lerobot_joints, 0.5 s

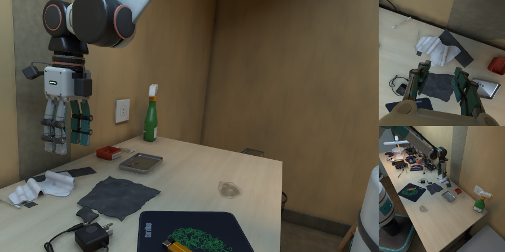R joints -39 48 136 0 90 -10, 559 428 115, 0 0 -100, 76 -66 0, 63. Torso joints 112. Camera -51 430 296, 88 -43 -21, -42 -90 10
{"j1.pos": -38.9, "j2.pos": 48.2, "j3.pos": 136.0, "j4.pos": 0.0, "j5.pos": 89.9, "j6.pos": -10.1, "grip.pos": 53, "t1.pos": 111.6}

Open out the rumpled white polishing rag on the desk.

{"j1.pos": -38.9, "j2.pos": 56.7, "j3.pos": 139.0, "j4.pos": 0.1, "j5.pos": 89.8, "j6.pos": -10.1, "grip.pos": 33, "t1.pos": 111.5}
